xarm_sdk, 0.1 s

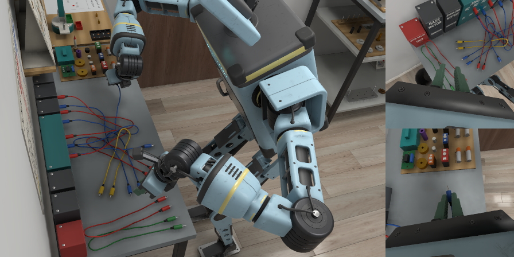R 413 -290 61, 11 -58 -81, -98 -18 0, 11. L 470 277 181, 36 -33 -87, -67 -74 0, 23. Base. Camera 668 898 1110, -32 -62 -72, -94 33 13
right.set_servo_cartesian([413.1, -289.9, 60.7, 179.9, -36.2, -79.6])
right.set_gripper_position(83)
left.set_servo_cartesian([469.8, 277.3, 181.5, -179.8, -29.4, -42.6])
left.set_gripper_position(176)
base.move(0.0, 0.0, 0.0)

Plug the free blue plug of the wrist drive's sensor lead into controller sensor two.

right.set_servo_cartesian([429.3, -252.1, 85.6, 176.0, -36.3, -66.3])
right.set_gripper_position(0)
left.set_servo_cartesian([469.9, 277.4, 181.4, -179.8, -29.4, -42.6])
base.move(-0.1, 0.0, 0.0)
